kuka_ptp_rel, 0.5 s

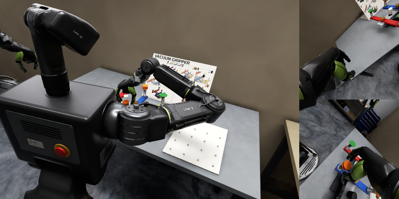R joints 78 48 -65 124 100 -72 -11, 351 -74 170, 0 0 -100, 8 100 0, 46, tips 16 16 124, 24 77 126, 7 78 125, -10 40 63, -21 40 57. L joints 45 120 -32 117 123 -59 -12, 332 422 265, 0 0 -100, -94 34 0, 20, tips 15 -22 124, 15 -71 125, 7 -44 74, -10 -40 66, -21 -39 60. Torso joints 409. Base. Camera -359 -344 660, 83 18 -53, 25 -97 6

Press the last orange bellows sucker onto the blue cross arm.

R: PTP_REL {A1 3.48, A2 4.31, A3 5.50, A4 -3.86, A5 9.14, A6 -6.31, A7 -5.36}
R: GRIP(46.8)
R: SET_little({little_x -0.3, little_y -0.5, little_z 1.3})
L: PTP_REL {A1 -0.04, A2 0.03, A3 0.10, A4 0.08, A5 -0.02, A6 0.01, A7 0.11}
L: GRIP(20.3)
